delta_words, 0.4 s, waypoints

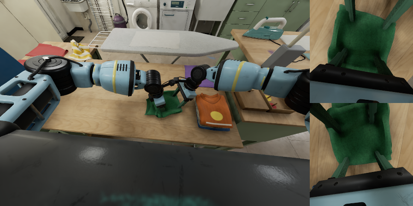R 130 508 343, -37 93 -9, -23 0 97, 76. L 37 503 321, 22 97 12, 23 7 -97, 80. Base. Head 6 57. Camera 1330, 0 84 54, 100 0 0

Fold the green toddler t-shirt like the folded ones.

R left 11 down 1 near 8 ccw 11 open 1 L left 6 down 1 near 25 ccw 11 open 1 B500500500
